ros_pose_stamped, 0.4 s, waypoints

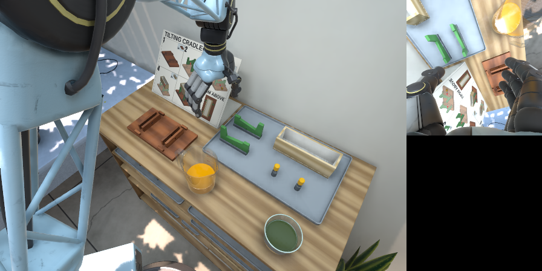R 533 -422 248, 0 1 -100, -19 98 1, 126, tips 0 -77 176, 30 72 178, 0 72 178, -30 72 178. Base. Camera -10 -265 756, 62 -13 -78, -25 -97 -4
pose: {position: {x: 0.5326, y: -0.4224, z: 0.2483}, orientation: {x: 0.097, y: -0.995, z: -0.004, w: 0.002}}
gripper: {position: 0.1261}
thumb: {thumb_x: 0.0000, thumb_y: -0.0770, thumb_z: 0.1761}
index: {index_x: 0.0303, index_y: 0.0724, index_z: 0.1779}
middle: {middle_x: 0.0000, middle_y: 0.0724, middle_z: 0.1779}
ring: {ring_x: -0.0303, ring_y: 0.0724, ring_z: 0.1779}
base: {forward: 0.0000, left: 0.0000, turn_left: 0.000}

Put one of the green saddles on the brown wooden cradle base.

pose: {position: {x: 0.5435, y: -0.4685, z: 0.2324}, orientation: {x: 0.182, y: -0.983, z: -0.002, w: 0.001}}
gripper: {position: 0.0993}
thumb: {thumb_x: 0.0000, thumb_y: -0.0656, thumb_z: 0.1754}
index: {index_x: 0.0303, index_y: 0.0549, index_z: 0.1780}
middle: {middle_x: 0.0000, middle_y: 0.0549, middle_z: 0.1780}
ring: {ring_x: -0.0303, ring_y: 0.0549, ring_z: 0.1780}
base: {forward: 0.0002, left: 0.0000, turn_left: 0.000}
